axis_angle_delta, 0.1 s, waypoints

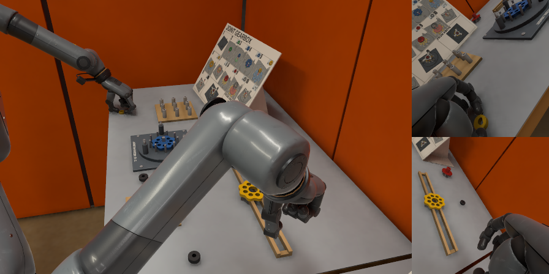R 479 -441 162, 0 0 -100, 96 28 0, 15, tips 17 24 108, 26 68 109, 6 44 75, -13 40 67. L 470 386 -1, 0 0 -100, -80 60 0, 9, tips 18 -28 106, 25 -62 106, 6 -44 72, -13 -40 64. Base. Camera 170 -708 559, 44 73 -52, 86 -51 0

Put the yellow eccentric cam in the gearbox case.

right position: 0.0 0.0 0.0; rotation: 0.08 -0.52 0.85 0.6; gripper: 1.5; thumb: 0.0 -0.1 0.0; index: 0.0 -0.1 0.0; middle: 0.0 0.0 -0.1; ring: 0.0 0.0 0.0
left position: 0.0 0.0 0.0; gripper: 0.7; thumb: 0.0 -0.2 0.0; index: 0.1 0.1 0.0; middle: 0.0 0.0 -0.2; ring: 0.0 0.0 -0.2
base: 0.0 0.0 0.0
